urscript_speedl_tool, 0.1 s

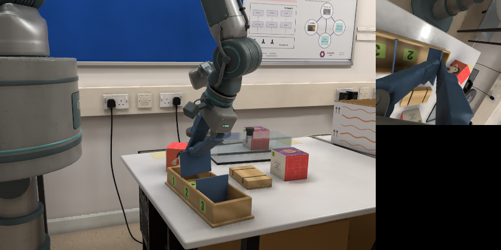R 14 210 741, -33 86 38, -37 -49 79, 0. Camera 318, 0 20 98, 100 0 0

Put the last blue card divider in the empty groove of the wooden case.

speedl(in_tool([-0.005, -0.010, -0.007, 0.00, 0.00, 0.00]), a=5)
rq_move(255)
